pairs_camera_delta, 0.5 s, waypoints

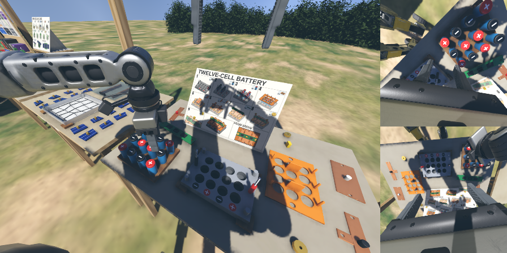R 70 -157 224, 0 76 65, -93 -24 27, 110. L -104 41 383, 1 76 65, -11 -64 76, 50. Base. Head 12 41. Camera 462, 0 -76 -65

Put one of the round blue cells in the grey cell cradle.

R: position x=+0 y=+0 z=+0 | L: position x=-8 y=+29 z=+77 rotation rx=+0.4 ry=-6.6 rz=-5.2 | base forward=+0 left=+0 turn_left=+0.0
